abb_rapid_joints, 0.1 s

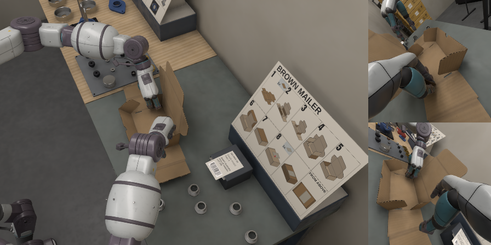R joints 81 50 -51 114 61 -58 4, 740 -127 123, 23 6 -97, 64 74 20, 57, tips 23 5 153, 21 110 155, 8 55 94. L joints 96 42 -73 84 102 -65 -63, 783 128 24, 12 -2 -99, 8 100 -1, 0, tips 22 -46 153, 31 -61 154, 6 -66 154. Torso joints 425. Base. Camera 488 -785 1201, 26 53 -81, 90 -44 0
T_ROB_R: MoveAbsJ [80.9,50.1,-51.4,113.6,61.1,-58.2,3.7], vmax, fine, tool0;
T_ROB_R: g_MoveTo 57.3;
T_ROB_R: Set_thumb [22.6,4.7,153.5];
T_ROB_R: Set_index [21.2,110.0,154.6];
T_ROB_R: Set_middle [8.0,54.8,93.5];
T_ROB_L: MoveAbsJ [95.9,41.7,-72.7,84.4,102.3,-64.6,-63.2], vmax, fine, tool0;
T_ROB_L: g_MoveTo 0.0;
T_ROB_L: Set_thumb [21.7,-45.9,152.9];
T_ROB_L: Set_index [31.4,-61.2,153.6];
T_ROB_L: Set_middle [5.7,-66.1,153.6];
Set_torso [425.4];
Set_base [0.0,0.0,0.0];

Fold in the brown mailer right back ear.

T_ROB_R: MoveAbsJ [80.1,51.0,-49.8,114.4,60.6,-61.0,12.2], vmax, fine, tool0;
T_ROB_R: g_MoveTo 68.0;
T_ROB_R: Set_thumb [23.2,-2.1,153.0];
T_ROB_R: Set_index [21.2,117.7,154.4];
T_ROB_R: Set_middle [7.9,54.8,93.4];
T_ROB_L: MoveAbsJ [94.8,41.2,-73.2,83.3,102.0,-63.9,-64.5], vmax, fine, tool0;
T_ROB_L: g_MoveTo 0.1;
T_ROB_L: Set_thumb [25.3,-77.1,139.6];
T_ROB_L: Set_index [28.2,-42.7,144.4];
T_ROB_L: Set_middle [6.4,-57.1,149.0];
Set_torso [424.5];
Set_base [0.1,0.0,0.0];
